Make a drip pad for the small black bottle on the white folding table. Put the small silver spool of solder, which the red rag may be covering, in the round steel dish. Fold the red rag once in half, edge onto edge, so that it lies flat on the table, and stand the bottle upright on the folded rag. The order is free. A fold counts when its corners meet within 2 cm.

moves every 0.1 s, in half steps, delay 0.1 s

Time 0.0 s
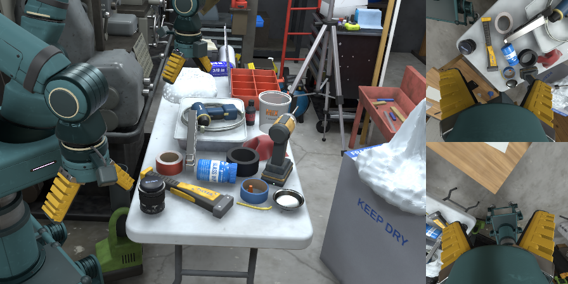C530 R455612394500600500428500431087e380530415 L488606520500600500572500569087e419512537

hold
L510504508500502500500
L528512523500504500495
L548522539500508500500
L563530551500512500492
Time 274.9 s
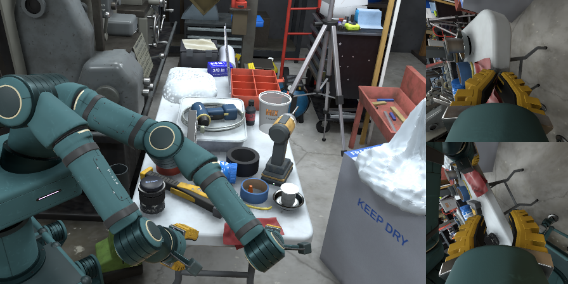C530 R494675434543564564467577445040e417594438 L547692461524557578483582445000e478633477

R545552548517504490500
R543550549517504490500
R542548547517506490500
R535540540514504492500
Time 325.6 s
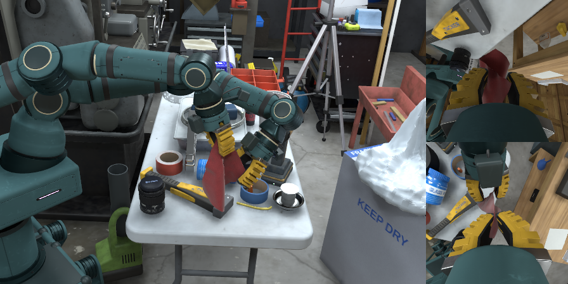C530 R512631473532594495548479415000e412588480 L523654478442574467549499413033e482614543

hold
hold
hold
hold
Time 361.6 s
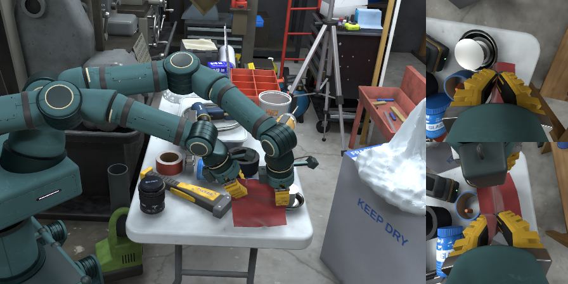C530 R526670486555583512498515401000e417612483 L554676486518597514499515401000e484609533

hold
R496482489495500503500 L499486491495500508500
R493464476489498504500 L497470479488500514500
R495448461485500502500 L495456461484500512500
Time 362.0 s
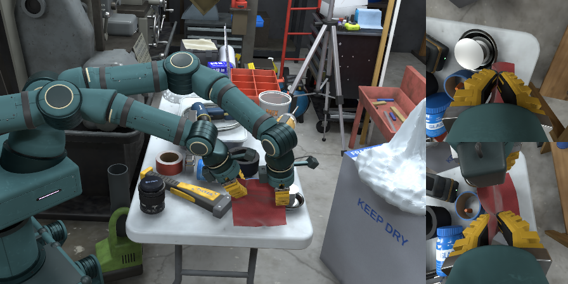C530 R526668485554584510498512401000e416609483 L554674484514598512498512401000e484608532

R496444446482500501500 L496454446484500505500
R498452434485500502500 L500458433487500501500
R499466424489500502500 L502468425488500500500e509502455
R498482422 L501482423e508508447
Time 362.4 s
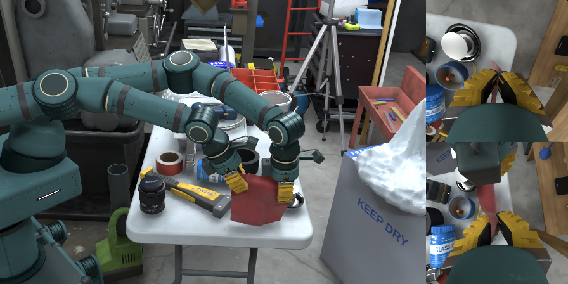C530 R525657472553585500499501400000e416603481 L553664472510599501498501400000e485607526

R498492422 L501494423e506512439
R498508434 L501508430
R499520447 L501522446
R499532470 L502536471
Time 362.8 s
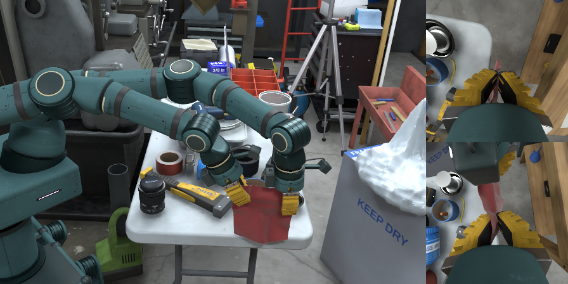C530 R525657457552585499499500400000e418602474 L553664457510599500498500400000e486610513

R499542494 L500542493
R501542521 L501542521
R500538539 L502540543
R500532558 L501532557
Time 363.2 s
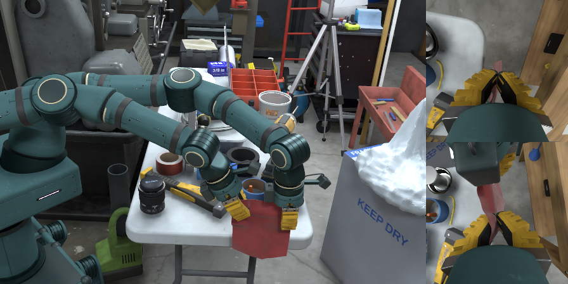C530 R525665457552585499499500400000e418606476 L553672457510599500498500400000e487613516

R500524567 L502524566e499510557
R498520568503500498500 L502520566504500500500
R499518566507500500500 L503520563507500500500
R500514563512500500500 L501514557510500501500
